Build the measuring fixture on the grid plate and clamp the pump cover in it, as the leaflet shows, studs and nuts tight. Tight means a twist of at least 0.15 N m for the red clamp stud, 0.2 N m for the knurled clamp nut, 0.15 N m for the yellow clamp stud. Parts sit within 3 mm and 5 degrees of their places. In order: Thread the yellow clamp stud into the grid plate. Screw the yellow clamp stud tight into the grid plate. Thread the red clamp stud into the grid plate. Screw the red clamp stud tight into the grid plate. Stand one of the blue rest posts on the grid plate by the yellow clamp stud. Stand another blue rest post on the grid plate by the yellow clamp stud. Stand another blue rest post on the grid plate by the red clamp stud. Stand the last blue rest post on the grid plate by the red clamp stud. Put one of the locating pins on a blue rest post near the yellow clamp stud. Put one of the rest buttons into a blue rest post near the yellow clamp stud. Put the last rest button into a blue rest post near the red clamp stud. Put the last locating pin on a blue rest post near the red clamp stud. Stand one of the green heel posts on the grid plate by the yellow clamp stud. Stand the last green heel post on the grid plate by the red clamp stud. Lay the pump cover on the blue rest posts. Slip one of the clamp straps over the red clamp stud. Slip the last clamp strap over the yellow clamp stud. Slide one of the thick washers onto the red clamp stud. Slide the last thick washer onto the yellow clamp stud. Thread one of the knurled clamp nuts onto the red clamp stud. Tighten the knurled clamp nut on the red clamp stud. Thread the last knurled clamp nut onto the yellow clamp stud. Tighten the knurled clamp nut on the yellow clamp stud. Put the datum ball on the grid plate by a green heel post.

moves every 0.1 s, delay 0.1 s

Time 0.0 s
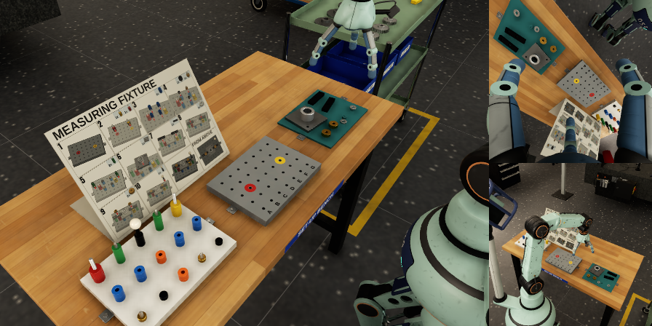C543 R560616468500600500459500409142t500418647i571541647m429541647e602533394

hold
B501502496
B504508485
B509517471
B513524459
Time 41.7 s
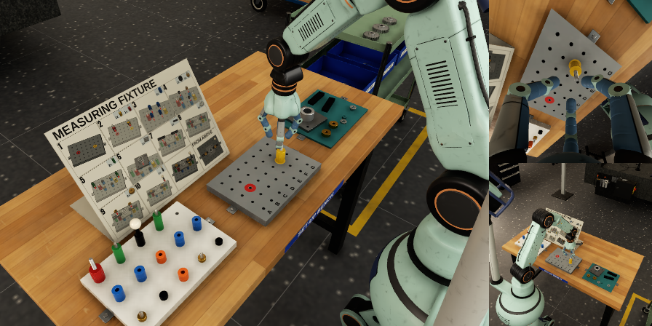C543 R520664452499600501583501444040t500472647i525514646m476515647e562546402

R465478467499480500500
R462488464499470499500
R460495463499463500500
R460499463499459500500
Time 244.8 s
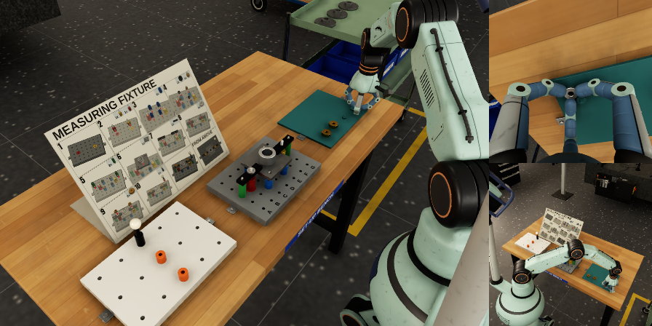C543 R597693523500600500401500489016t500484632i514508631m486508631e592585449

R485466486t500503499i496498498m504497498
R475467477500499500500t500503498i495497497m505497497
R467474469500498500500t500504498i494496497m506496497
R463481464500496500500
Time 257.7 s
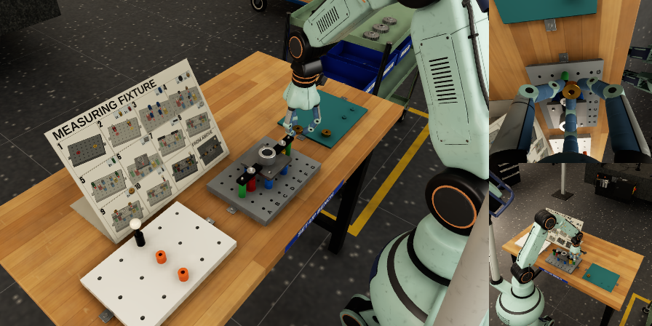C543 R533666460501600501532501405022t500482647i518510646m484510646e567545404

R463490461499478500500
R462490461500480500500
R463492461500483500500
R464496462499488501500
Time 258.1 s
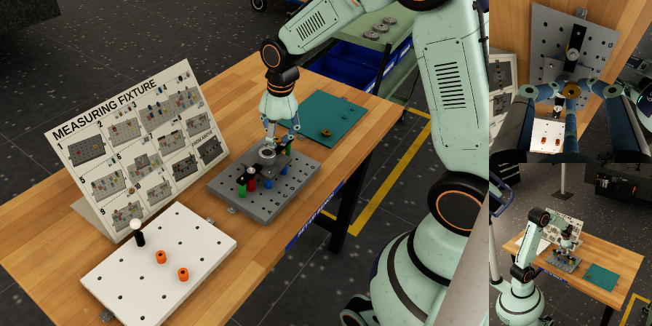C543 R516661443501600501562500421022t500482647i518510646m484510646e563542396

R468502465498493501500
R479511476i484492492
R489518488499500501500
R496515496
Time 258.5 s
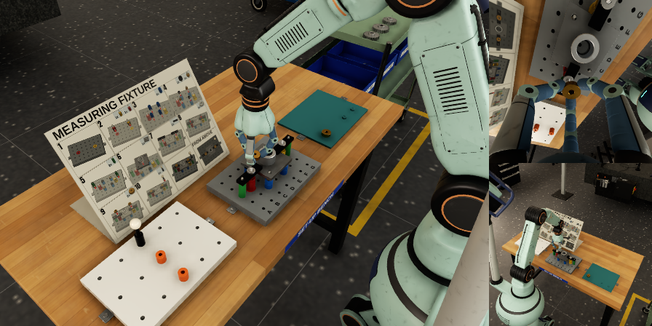C543 R503662429501600501571500430022t500482647i518510646m484510646e558543392

R499508500
hold
R501501500
hold
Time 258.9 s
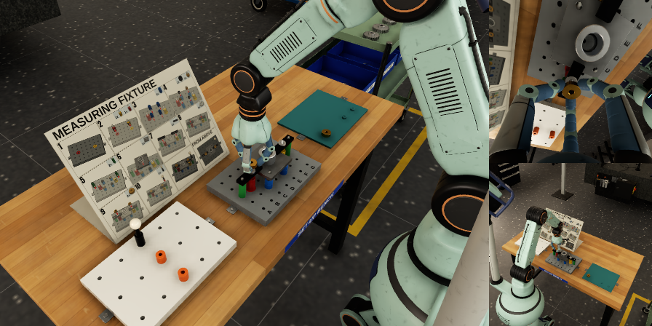C543 R502666428500600500571500430022t500482646i518511646m484510646e556545393

hold
hold
R500500501
R500500502
R499501502
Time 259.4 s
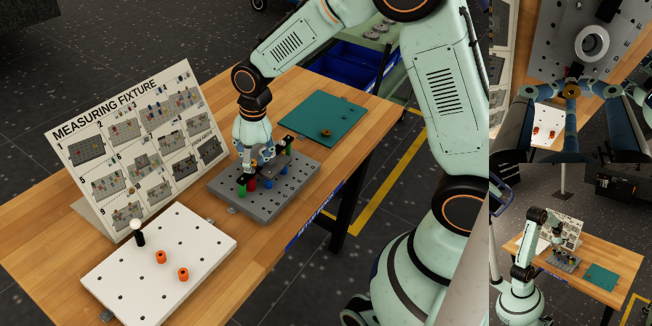C543 R502667428500600500571500430022t500482646i518511646m484510646e556545393

R499503501
R500504500
R501504500
R500504500
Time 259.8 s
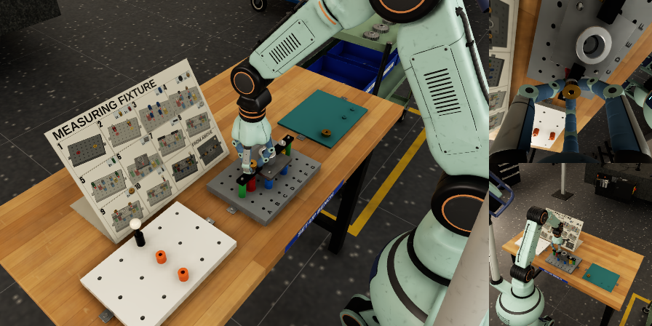C543 R502668428500600500571500430022t500482646i518511646m484510646e555546394

R500504500
R500503500
hold
R500500500
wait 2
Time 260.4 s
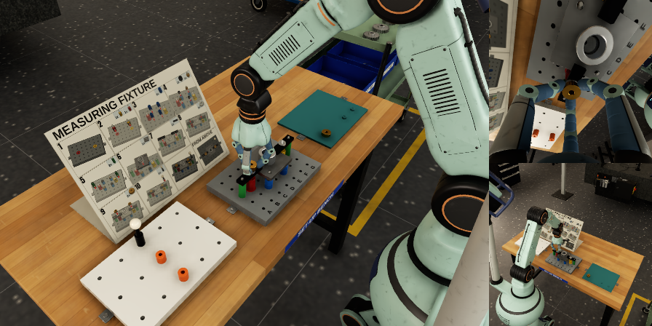C543 R502669428500600500571500430022t500482646i517511646m483510646e555546394

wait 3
R501501500500514500500t500512494i484490491m515489491
R501501500500530500500
R501501500500544500500
R500501500500553500500
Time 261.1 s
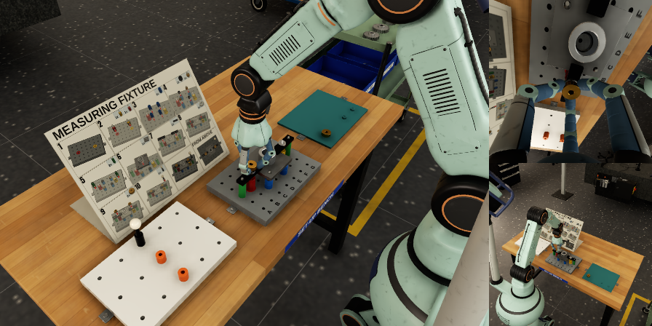C543 R502669428500600500555500416022t500482646i517510646m483509646e555546394

R500501500500557500500i485492492m516491491
R500501500500559500500
R500501500500558500500
R500501500500559500500
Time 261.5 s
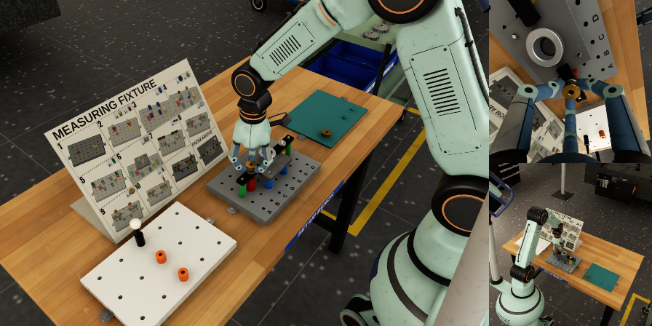C543 R502669428500600500476500403022t500482646i518510646m484510646e555546394

R500501500500557500500
R500501500499558500500i484492492m515490492
R500501500499559500500
R499501500500558500500
